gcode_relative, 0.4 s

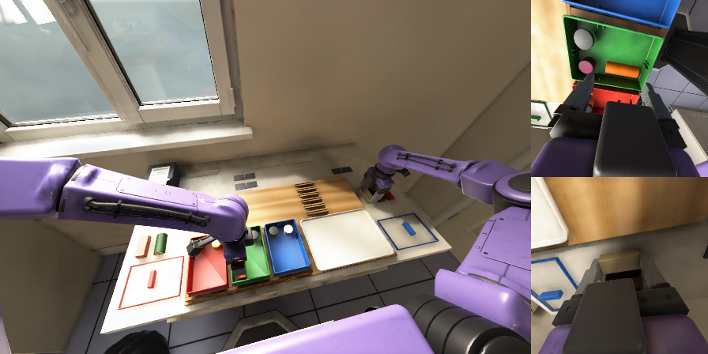R 497 -547 26, 0 0 -100, 100 0 0, 67. L 326 21 113, 0 0 -100, -100 0 0, 86. Base. Camera 128 -17 636, 67 -14 -73, -21 -98 0

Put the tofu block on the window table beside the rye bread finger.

T1 G91 G1 X0.1 Y-0.2 Z17.8 A0.0 B0.0 C0.0 S81.3
T2 G91 G1 X-1.0 Y1.6 Z-33.6
